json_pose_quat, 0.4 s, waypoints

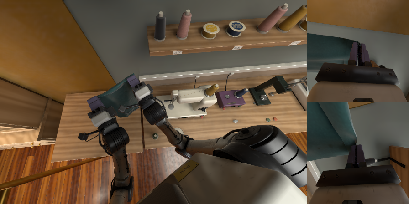R 463 -94 637, 99 1 12, -12 -1 99, 3. L 460 78 639, 99 0 13, -13 0 99, 7. Base. Head -34 69. Camera 207 -31 1012, 30 -20 -93, -56 -83 0
{"right": {"position": [0.463, -0.094, 0.637], "rotation": [0.527, 0.468, 0.468, 0.533], "gripper": 0.003}, "left": {"position": [0.460, 0.078, 0.639], "rotation": [0.531, 0.466, 0.466, 0.534], "gripper": 0.007}, "base": [0.000, 0.000, 0.000], "head": [-0.594, 1.200]}

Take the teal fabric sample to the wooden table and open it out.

{"right": {"gripper": 0.005}, "left": {"position": [0.459, 0.078, 0.638], "rotation": [0.531, 0.466, 0.466, 0.533], "gripper": 0.005}, "base": [0.009, 0.017, -0.021]}
